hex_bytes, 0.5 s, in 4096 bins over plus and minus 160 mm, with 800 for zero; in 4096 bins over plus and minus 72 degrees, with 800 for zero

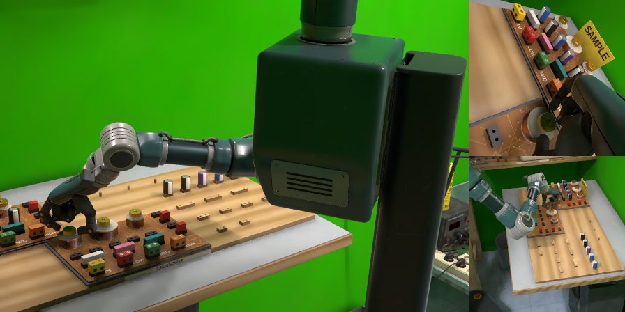R -300 662 1249, 0 100 1, -97 0 25, 22, tips 16 21 106, 17 73 108, 7 44 74, -10 41 65, -22 39 59. Base. Camera 705, 2 36 93, 100 -4 0

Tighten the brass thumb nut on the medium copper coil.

8007FA80880080080AD7D8078407FA80F7A68048007FF80F8008008008097FF812800800800
